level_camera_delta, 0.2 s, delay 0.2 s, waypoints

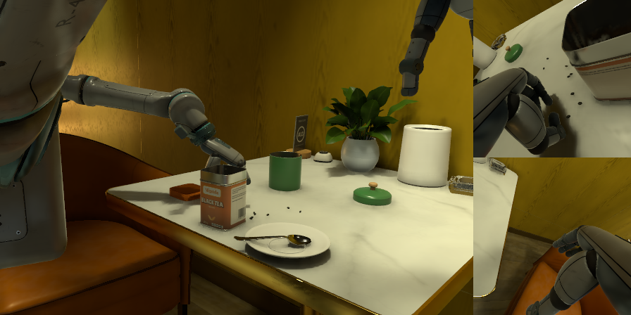R 233 10 444, 0 100 0, 95 0 30, 93, tips 15 -10 122, 21 103 119, 4 105 123, -13 105 119, -28 102 98. L -18 280 907, -2 100 -4, -100 -2 7, 1, tips 18 -33 104, 19 -62 104, 6 -36 86, -9 -32 78, -18 -32 70. Camera 1058, 0 21 98, 100 -2 0

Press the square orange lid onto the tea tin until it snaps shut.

R501500500500500500500t500500500 L494530492500500500499t500499500i500500500m500500500r500500499l501500501
